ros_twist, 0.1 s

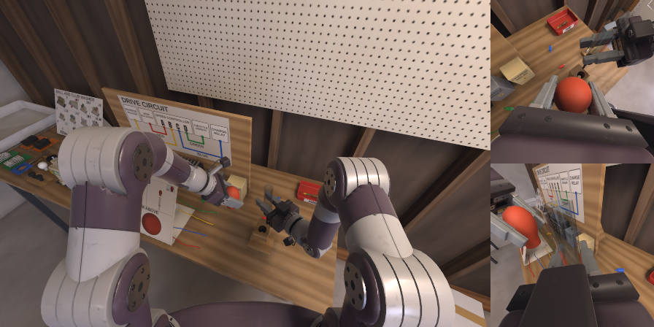R 463 -64 280, 79 59 -19, 61 -79 4, 32. L 453 34 308, 22 -61 -76, -94 -33 0, 55. Base. Camera 24 0 882, 72 0 -70, 0 -100 0

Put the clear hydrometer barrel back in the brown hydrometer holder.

right_twist: {linear: {x: -0.008, y: 0.014, z: -0.056}, angular: {x: 0.08, y: -0.02, z: 0.03}}
right_gripper: {position: 0.000}
left_twist: {linear: {x: 0.000, y: 0.004, z: 0.000}, angular: {x: 0.00, y: 0.00, z: 0.00}}
left_gripper: {position: 0.046}
cmd_vel: {linear: {x: 0.000, y: 0.000}, angular: {z: 0.00}}
